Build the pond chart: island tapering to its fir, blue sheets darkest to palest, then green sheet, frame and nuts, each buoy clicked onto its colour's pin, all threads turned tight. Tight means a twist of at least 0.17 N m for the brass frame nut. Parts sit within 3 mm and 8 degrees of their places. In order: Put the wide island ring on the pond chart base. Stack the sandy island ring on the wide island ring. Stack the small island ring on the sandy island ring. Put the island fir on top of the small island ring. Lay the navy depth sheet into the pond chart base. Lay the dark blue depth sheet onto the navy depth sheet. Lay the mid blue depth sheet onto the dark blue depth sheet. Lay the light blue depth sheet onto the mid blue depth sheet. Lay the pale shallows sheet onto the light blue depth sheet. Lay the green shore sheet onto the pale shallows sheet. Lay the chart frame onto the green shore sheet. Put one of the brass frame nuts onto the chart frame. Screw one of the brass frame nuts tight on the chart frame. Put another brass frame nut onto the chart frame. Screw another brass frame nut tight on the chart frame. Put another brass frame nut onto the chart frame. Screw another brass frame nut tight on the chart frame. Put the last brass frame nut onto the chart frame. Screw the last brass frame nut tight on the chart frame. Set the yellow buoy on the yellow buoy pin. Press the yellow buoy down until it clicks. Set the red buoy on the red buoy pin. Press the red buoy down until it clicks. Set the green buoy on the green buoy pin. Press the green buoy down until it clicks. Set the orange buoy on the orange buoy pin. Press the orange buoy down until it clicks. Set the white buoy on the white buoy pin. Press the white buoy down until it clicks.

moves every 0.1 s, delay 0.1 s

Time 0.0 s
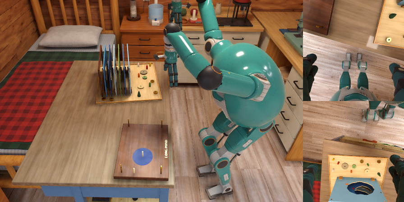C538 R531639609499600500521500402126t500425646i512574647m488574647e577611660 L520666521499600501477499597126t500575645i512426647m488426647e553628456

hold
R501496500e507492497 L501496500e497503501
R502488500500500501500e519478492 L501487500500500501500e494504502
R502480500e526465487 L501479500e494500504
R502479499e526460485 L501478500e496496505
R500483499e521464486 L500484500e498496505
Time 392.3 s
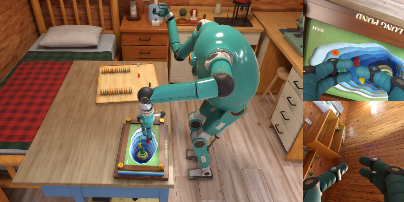C538 R508638688458445428587453485020t500480645i512518647m488518647e552725683 L493707456500600500522500403001t500510630i512492631m488492631e566635455

Lt500500499i500501499m500501499
L500502500t500497497i500504498m500504498
L500506500t500492494i500508495m500508495
L500509500t500487491i500511493m500511493
L500509500t500489493i500509495m500509495
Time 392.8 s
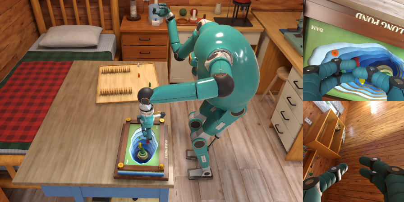C538 R508638688458445428587453485020t500480645i512518647m488518647e552725683 L493708456500600500523500403000t500506628i512497629m488497629e566635455

L500509500t500494498i500505498m500505498
L500512501t500496499
L501513501t500492495i500508495m500508495
hold
Lt500492496i500507496m500507496
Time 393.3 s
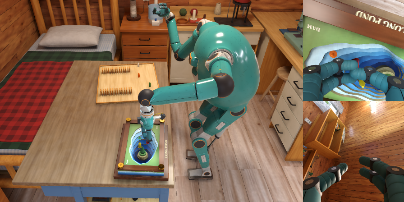C538 R509638689458444428587453485020t500480645i512518647m488518647e552725683 L493710456499600499523500403000t500503624i512499628m488499628e566635455

Lt500493497i500506497
Lm500506497
L500506501t500494497
L500498501i500505497m500505497
L500490506
L499483513500502500500t500497497i500502498m500502498
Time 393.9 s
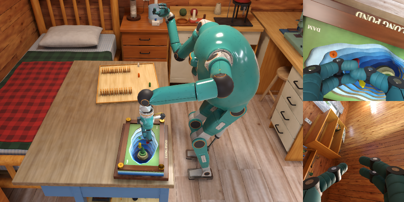C538 R508638688457445428587453485020t500480645i512518647m488518647e552725683 L493709456501600500522500403000t500503625i512499627m488499627e566635455

L498484527500506500500t500499498i500500499m500500499
L496491544500509500500t500506501i500493501m500493501
L495497554500510500500t500514503i500486503m500486503
L496499557500511500500t500516505i500484504m500484504
L498500558501510500500t500511503
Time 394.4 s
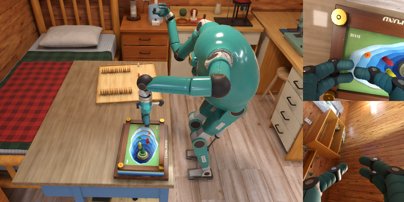C538 R508638688458445428587453485020t500480645i512518647m488518647e552725683 L492704477500600499509499400006t500512627i512490629m488490629e563636455

L499502559501510500500t500504501i500495501m500495501
L499503559500510500500i500499500m500499500e470511508
L500503557500509500500t500499501i500501500m500501500e467514510
L500503558501509500500e464515513
L501505558501509499500t500499501
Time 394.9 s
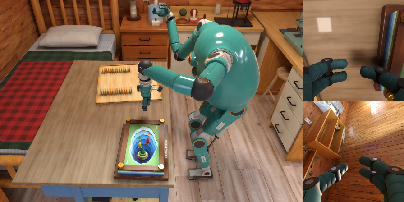C538 R508637688458444428587453485020t500480645i512518647m488518647e552725683 L491705509500600500491499400019t500519629i512483631m488483631e548643458

L501504557500509500500t500499500i500501500m500501500
L502503557500509500500t500499500
L502504558501508500500i500501500
L502505559501508500500t500499500i500501500m500501500
L503506558500508500500t500499500
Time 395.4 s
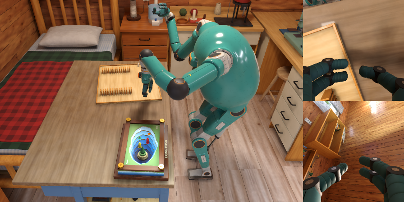C538 R508638688458445428587453485020t500480645i512518647m488518647e552725683 L492707541500600500475500403017t500518630i512484631m488484631e526652472

L504506558500508500500
L504505556501507500500e470507545
L504505552501507500500
L503504542500505500500
L503504531500504500500
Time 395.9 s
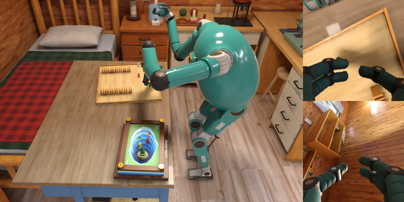C538 R508638688458445428587453485020t500480645i512518647m488518647e552725683 L494710571501600500461500408016t500517630i512484631m488484631e508657495

L501502517
L501501506
L500500501
hold
hold
L502511500501501501500
